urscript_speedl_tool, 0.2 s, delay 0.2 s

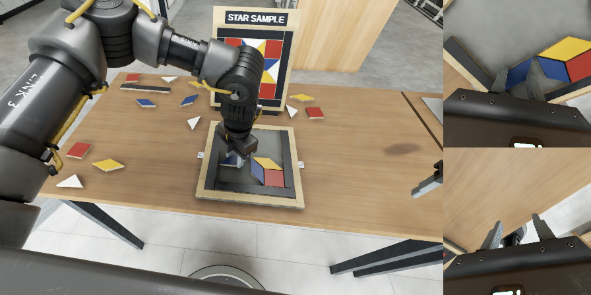R 492 436 188, -1 100 0, 86 0 -52, 62. L 40 494 344, 0 100 0, 62 0 -78, 37. Base. Head 8 52. Camera 521, 0 79 62, 100 0 0

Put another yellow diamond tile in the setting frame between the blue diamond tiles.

speedl(in_tool([0.000, 0.000, 0.000, 0.00, 0.00, 0.00]), a=5) # right
rq_move(111) # right
speedl(in_tool([0.001, 0.000, -0.014, 0.00, 0.00, 0.00]), a=5) # left
rq_move(133) # left
set_base([0.000, 0.000, 0.00])
set_head([0.00, 0.00])
